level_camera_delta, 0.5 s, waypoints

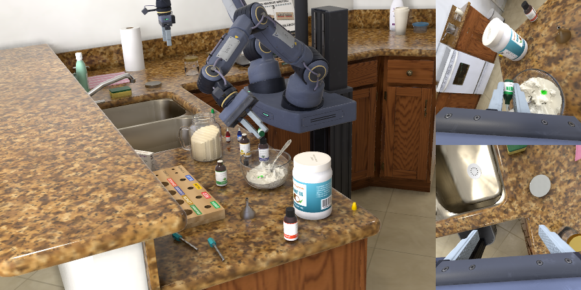R -270 492 2601, 0 100 0, -24 0 97, 110. L 82 562 1508, 61 60 -52, -70 71 -2, 16. Base. Camera 732, -3 37 93, 100 7 0

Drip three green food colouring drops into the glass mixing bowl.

R499500499500500500500 L509511570547437534497 B500500500
